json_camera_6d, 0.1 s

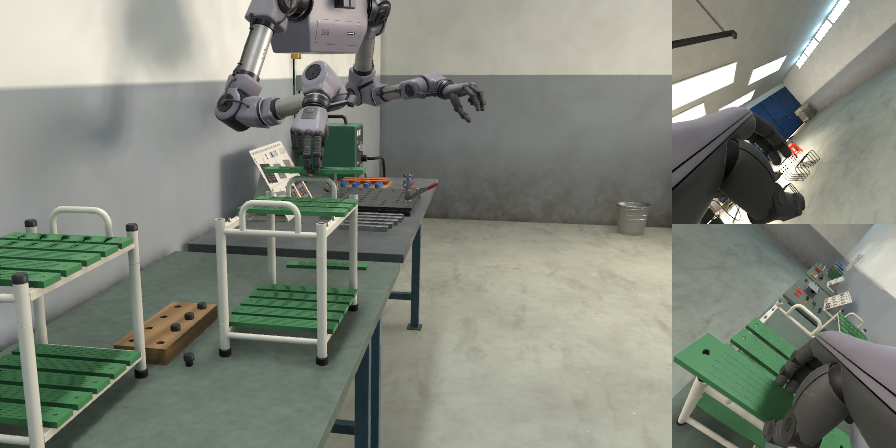R -47 -133 1609, -2 98 21, -20 20 -96, 37, tips 13 15 124, 22 67 125, 5 67 126, -12 43 56, -28 40 51. L 428 -346 2174, 41 86 -31, -42 48 77, 43, tips 15 -18 124, 23 -76 126, 5 -75 126, -11 -40 66, -27 -38 60. Base. Camera 556, 0 -98 -21
{"right": {"position": [-0.047, -0.133, 1.609], "rotation": [0.980, 0.058, -0.189, -0.197, 0.201, -0.960], "gripper": 0.037, "thumb": [0.013, 0.015, 0.124], "index": [0.022, 0.067, 0.125], "middle": [0.005, 0.067, 0.126], "ring": [-0.012, 0.043, 0.056], "little": [-0.028, 0.040, 0.051]}, "left": {"position": [0.428, -0.346, 2.174], "rotation": [-0.807, 0.190, -0.559, -0.420, 0.480, 0.770], "gripper": 0.043, "thumb": [0.015, -0.018, 0.124], "index": [0.023, -0.076, 0.126], "middle": [0.005, -0.075, 0.126], "ring": [-0.011, -0.040, 0.066], "little": [-0.027, -0.038, 0.060]}, "base": [0.000, 0.000, 0.000]}

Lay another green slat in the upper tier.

{"right": {"position": [-0.060, -0.121, 1.557], "rotation": [0.980, 0.059, -0.189, -0.197, 0.193, -0.961], "gripper": 0.022, "thumb": [0.015, 0.037, 0.120], "index": [0.021, 0.056, 0.122], "middle": [0.005, 0.056, 0.122], "ring": [-0.012, 0.043, 0.056], "little": [-0.027, 0.040, 0.051]}, "left": {"position": [0.428, -0.346, 2.174], "rotation": [-0.806, 0.192, -0.560, -0.420, 0.480, 0.770], "gripper": 0.043, "thumb": [0.015, -0.018, 0.124], "index": [0.023, -0.076, 0.126], "middle": [0.005, -0.075, 0.126], "ring": [-0.012, -0.040, 0.065], "little": [-0.027, -0.038, 0.059]}, "base": [0.000, 0.000, 0.000]}
